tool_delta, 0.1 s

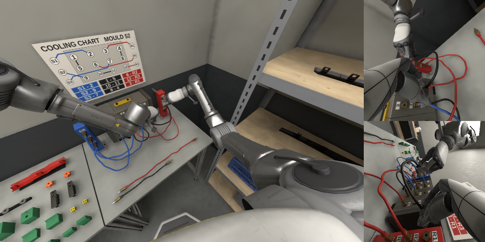R -108 515 637, -63 71 33, -69 -31 -66, 0, tips 18 39 122, 19 60 124, 7 49 67, -11 47 60. L -183 520 480, -36 91 19, -47 0 -88, 0, tips 18 -39 123, 19 -60 124, 7 -48 69, -12 -47 61. Base. Camera 714, 0 73 69, 100 0 0

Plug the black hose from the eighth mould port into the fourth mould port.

R500500500t501512496i502489495r500500500 L495488510504500508500t500494498i501506497m500501500r500500500 B500500500
